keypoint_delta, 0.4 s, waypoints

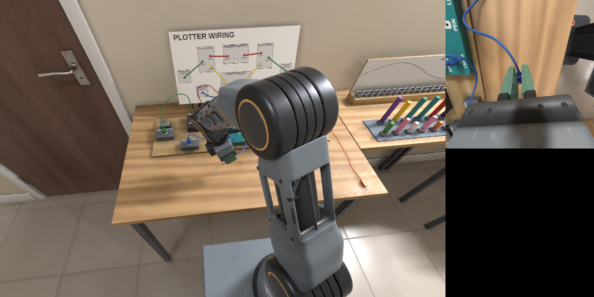R 24 585 429, 36 93 -1, 30 -13 -94, 11. Base. Head -7 52. Camera 693, 0 78 62, 100 0 0

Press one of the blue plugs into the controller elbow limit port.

R497516502580438549579441571 B500500500
